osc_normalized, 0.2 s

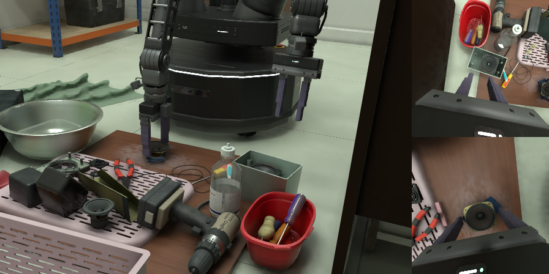R 483 -19 52, 0 0 -100, -100 1 0, 98. L 518 378 234, 21 -2 -98, -7 -100 0, 40. Camera 1575 596 615, -85 -35 -39, -40 92 3

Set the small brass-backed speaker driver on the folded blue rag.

[0.000, 0.000, 0.000, 0.000, 0.000, 0.000, -0.79, 0.000, 0.000, 0.000, 0.000, 0.000, 0.000, 0.27]
